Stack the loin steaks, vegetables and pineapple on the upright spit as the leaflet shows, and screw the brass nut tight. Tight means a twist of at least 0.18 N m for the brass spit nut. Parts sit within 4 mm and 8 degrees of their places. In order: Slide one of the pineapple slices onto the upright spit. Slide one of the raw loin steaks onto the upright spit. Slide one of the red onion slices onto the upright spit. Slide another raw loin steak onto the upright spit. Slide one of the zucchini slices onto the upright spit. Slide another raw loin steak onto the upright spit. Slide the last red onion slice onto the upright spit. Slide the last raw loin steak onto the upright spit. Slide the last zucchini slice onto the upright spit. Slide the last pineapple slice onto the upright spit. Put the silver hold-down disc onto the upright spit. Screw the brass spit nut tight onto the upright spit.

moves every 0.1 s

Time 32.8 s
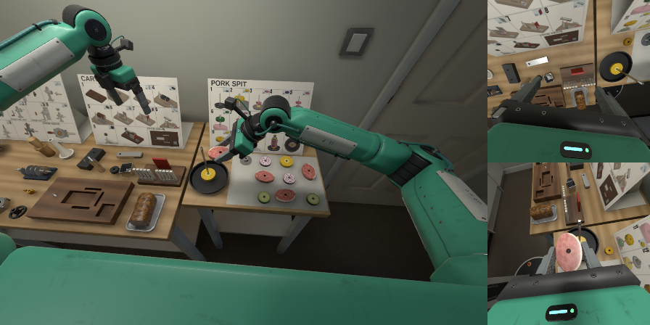C552 R481605343430571504506500600051e608588314 L413587375500600500591500459110e361554301 E505552

R477485511
R477493511
R476498511
R477500510501501501500
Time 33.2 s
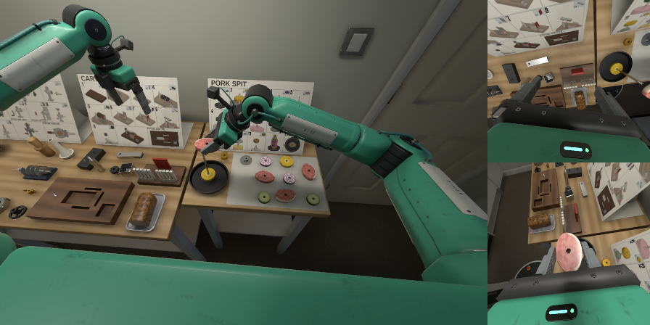C552 R472602348430571504506501600051e597586319 L413587375500600500591500459110e361554301 E505552

R481501509
R486500507
R493499503
hold
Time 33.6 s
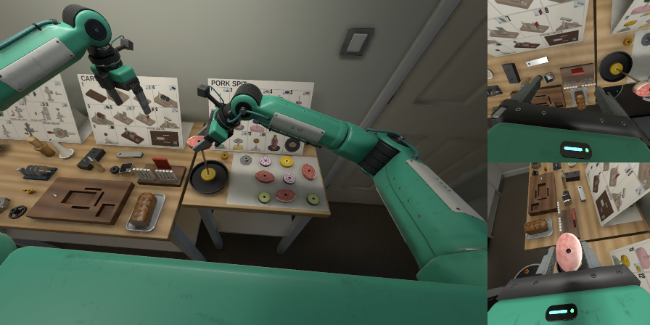C552 R465603351429570505507500600051e591586321 L413587375500600500591500459110e361554301 E505552

hold
hold
R501499499
R501500499
R501502500
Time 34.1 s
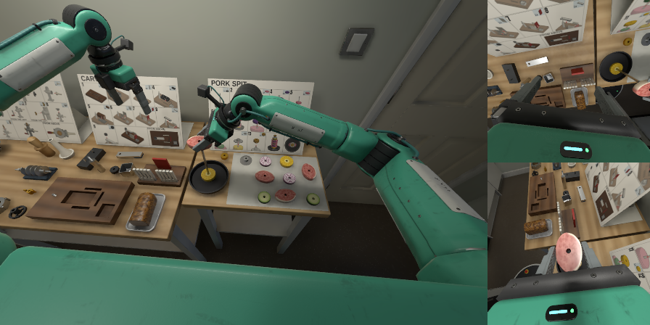C552 R465603351429570505507500600051e591586321 L413587375500600500591500459110e361554301 E505552

R502503500
R503504499
R502504499
R501504499
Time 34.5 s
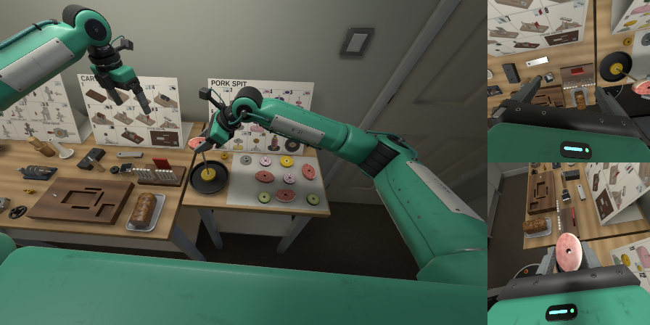C552 R466605351429570505507500600051e591587321 L413587375500600500591500459110e361554301 E505552

R501504499
R501504499
R502505499
R501507499
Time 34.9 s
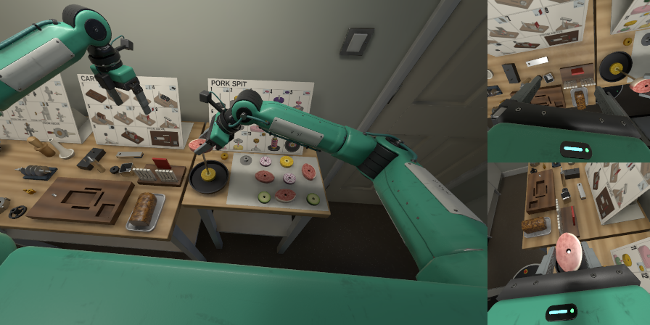C552 R466607352429570505507500600051e592588321 L413587375500600500591500459110e361554301 E505552

R501509499e500500500
R501509499e500500500
R501506499e499503499
Re498504499
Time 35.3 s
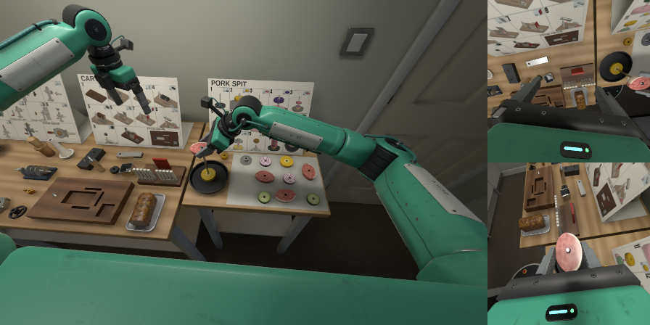C552 R466611352429570505507500600051e592589320 L413587375500600500591500459110e361554301 E505552

hold
hold
R502506499
R502515499
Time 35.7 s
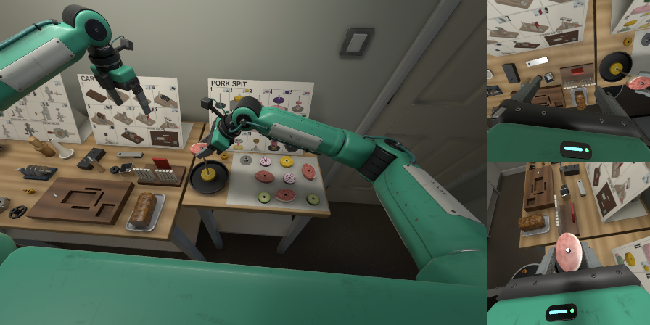C552 R466612352429570505507500600051e592590320 L413587375500600500591500459110e361554301 E505552

R502522499
R502526499
R502528499
R501528499
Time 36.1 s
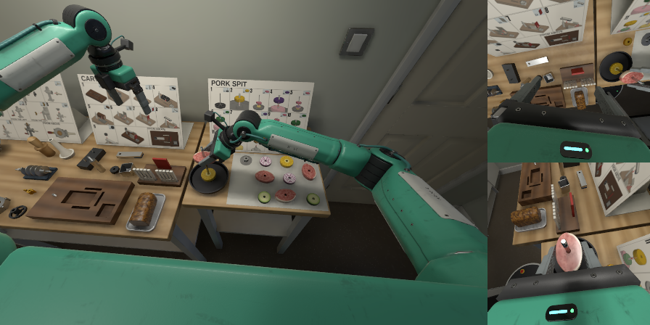C552 R466624352429570505507500600051e592596317 L413587375500600500591500459110e361554301 E505552

R501527499
R501527499
R501526499
R501525499
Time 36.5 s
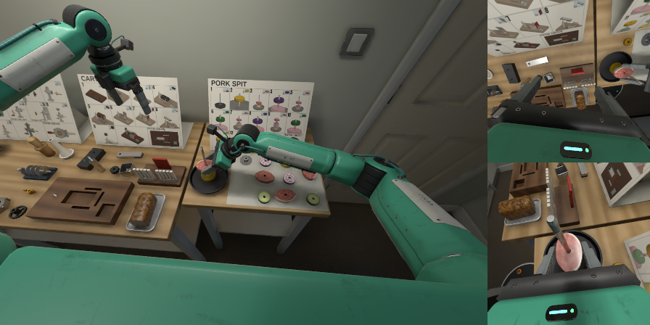C552 R466636352429570505507500600051e592602314 L413587375500600500591500459110e361554301 E505552

R501520499
R501514499
R501510500
R501508499
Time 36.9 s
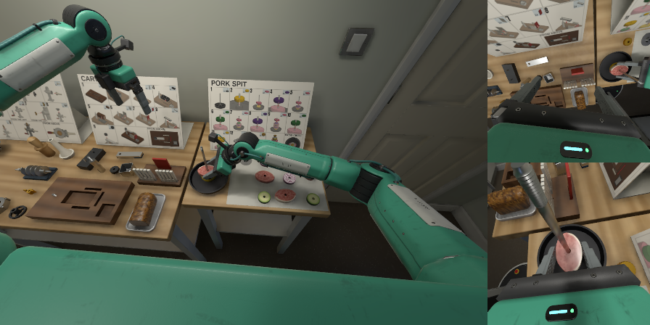C552 R466644352429570505507500600051e591605313 L413587375500600500591500459110e361554301 E505552

hold
R501500499
hold
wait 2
R501499499500500500515
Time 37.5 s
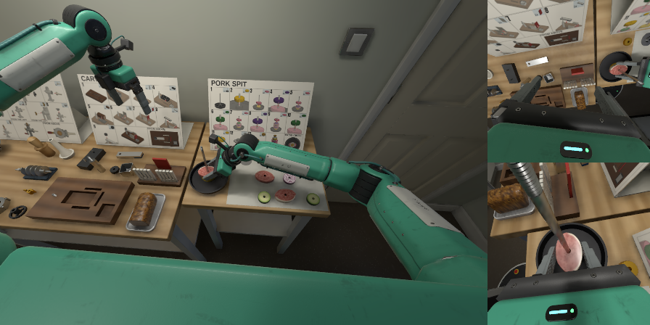C552 R466645352429570505507500600051e591606312 L413587375500600500591500459110e361554301 E505552

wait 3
R501499499
hold
hold
R506494498
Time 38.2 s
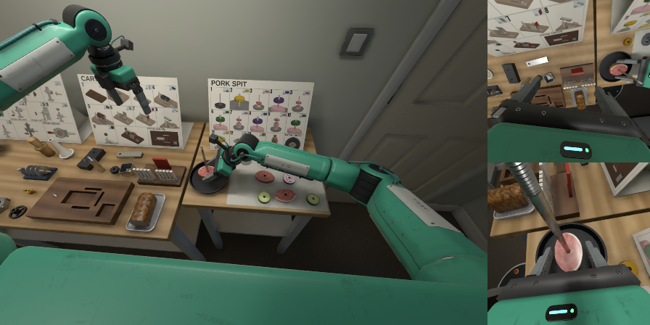C552 R466645352429570505507500600066e591606312 L413588375500600500591500459110e361554301 E505552

R513489498
R519484497
R522482497
R525483497
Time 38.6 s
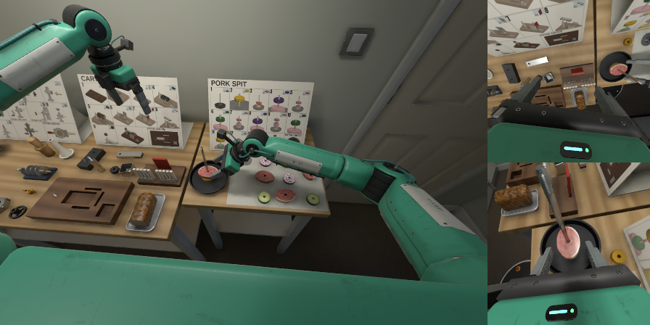C552 R474638351429570505507500600066e598603312 L413587375500600500591500459110e361554301 E505552

R527487497
R533492497
R540497498
R546501499
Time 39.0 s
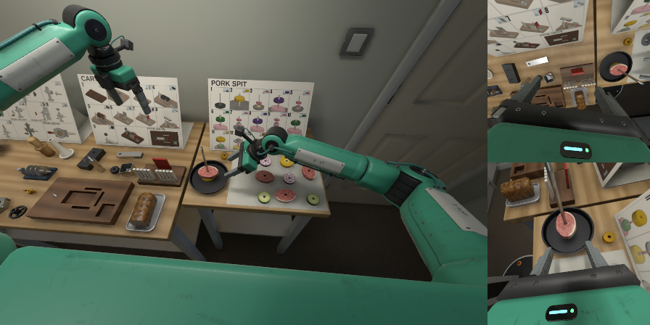C552 R490636350429570505507500600066e610601307 L413588375500600500591500459110e361554301 E505552

R548503500
R549503500
R549502499500499499497
R549502499500499499497
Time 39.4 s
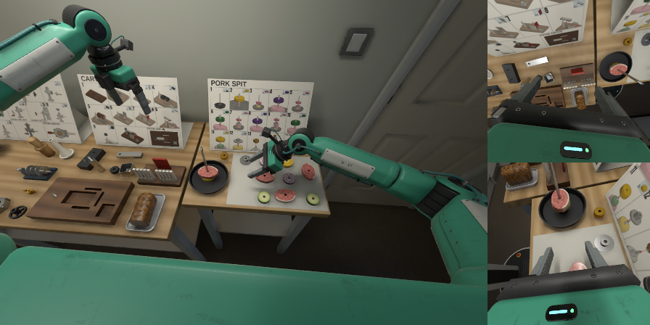C552 R511637351430571505507500600063e625599297 L413587375500600500591500459110e361554301 E505552

R548503499500500500500
R548503499
R548502500e525490477
R548501499
